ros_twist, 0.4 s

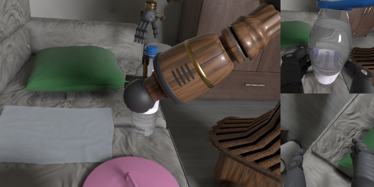R 671 17 185, 0 0 -100, 0 100 0, 126, tips 0 -75 145, 23 74 147, 0 74 147, -23 74 147. L 326 486 176, 47 -81 -34, -86 -50 0, 79, tips 0 49 145, 23 -45 147, 0 -47 147, -23 -46 147. Camera -64 1067 514, 52 -72 -46, -78 -61 9

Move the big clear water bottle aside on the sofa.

right_twist: {linear: {x: 0.000, y: 0.000, z: 0.000}, angular: {x: 0.00, y: 0.00, z: 0.00}}
right_gripper: {position: 0.126}
right_thumb: {thumb_x: 0.000, thumb_y: 0.000, thumb_z: 0.000}
right_index: {index_x: 0.000, index_y: 0.000, index_z: 0.000}
right_middle: {middle_x: 0.000, middle_y: 0.000, middle_z: 0.000}
right_ring: {ring_x: 0.000, ring_y: 0.000, ring_z: 0.000}
left_twist: {linear: {x: 0.004, y: -0.006, z: 0.023}, angular: {x: 0.00, y: 0.00, z: 0.00}}
left_gripper: {position: 0.064}
left_thumb: {thumb_x: 0.000, thumb_y: 0.000, thumb_z: 0.000}
left_index: {index_x: 0.000, index_y: 0.000, index_z: 0.000}
left_middle: {middle_x: 0.000, middle_y: 0.000, middle_z: 0.000}
left_ring: {ring_x: 0.000, ring_y: 0.000, ring_z: 0.000}
